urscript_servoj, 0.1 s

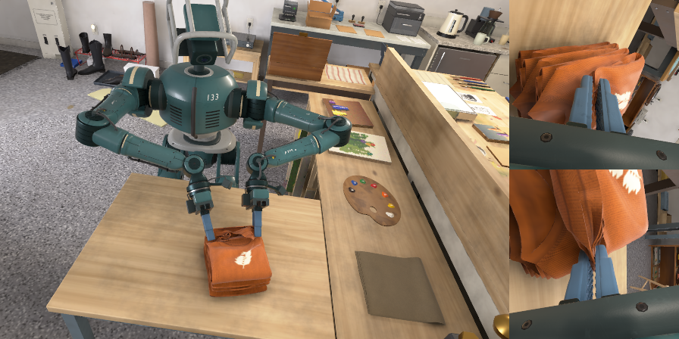R joints 96 7 -104 95 -140 59 2, 546 110 85, 72 34 -61, 60 13 79, 5. L joints 100 60 -112 127 32 -69 5, 517 244 83, 79 8 -61, 60 13 79, 7. Torso joints 263. Base. Camera 1148 157 802, -79 6 -61, -1 99 12
servoj([1.6670, 0.1308, -1.8209, 1.6607, -2.4452, 1.0231, 0.0318]) # right
rq_move(243) # right
servoj([1.7494, 1.0409, -1.9526, 2.2227, 0.5525, -1.1983, 0.0827]) # left
rq_move(240) # left
set_torso([0.263])
set_base([0.000, 0.000, 0.0000])

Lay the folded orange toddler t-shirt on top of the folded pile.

servoj([1.6673, 0.1351, -1.8205, 1.6800, -2.4525, 1.0358, 0.0424]) # right
rq_move(246) # right
servoj([1.7473, 1.0425, -1.9517, 2.2358, 0.5474, -1.2092, 0.0907]) # left
rq_move(243) # left
set_base([0.000, 0.000, -0.0006])
